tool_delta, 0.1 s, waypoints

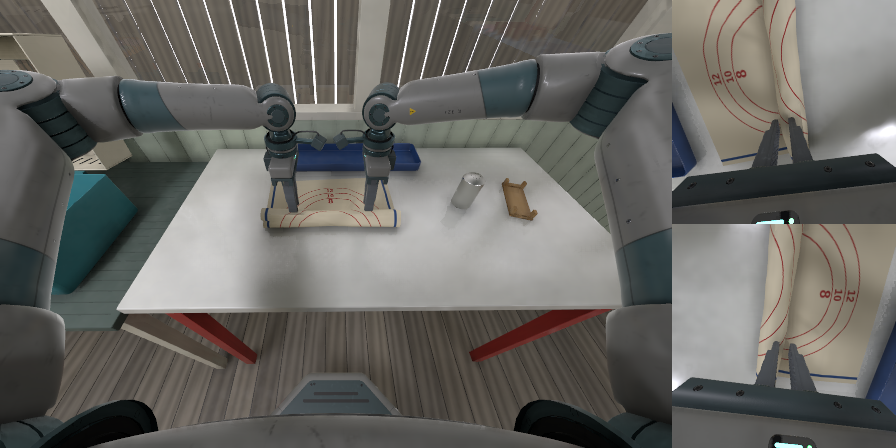R 92 440 460, 0 100 0, 0 0 100, 18. L -119 439 454, 0 100 0, 1 0 -100, 18. Base. Head 0 49. Camera 1333, 0 75 66, 100 0 0

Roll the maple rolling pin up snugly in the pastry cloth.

R500514504499500499500 L500486504500500499501 B500501500 E501500
